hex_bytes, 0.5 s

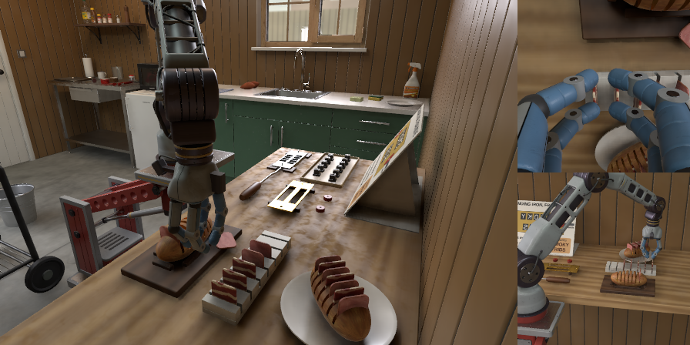R -101 319 477, 0 100 0, 45 0 89, 8, tips 18 -12 147, 18 12 147, -18 13 147, -18 -12 146. Camera 446, 0 37 93, 100 -1 0

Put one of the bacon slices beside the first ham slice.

58F74B98E800800800EFA800800800800800800800800800800800800
